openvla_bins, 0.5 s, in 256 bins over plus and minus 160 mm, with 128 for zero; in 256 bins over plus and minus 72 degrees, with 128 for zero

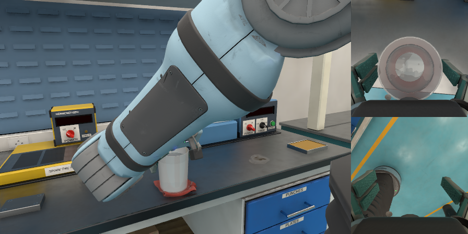R 840 56 433, 4 98 21, 93 4 -37, 120. L -11 127 648, -24 71 66, 88 -13 46, 116. Camera 339, -4 -98 -21

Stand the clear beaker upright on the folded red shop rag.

128 128 128 128 128 128 255 140 94 96 128 128 128 255
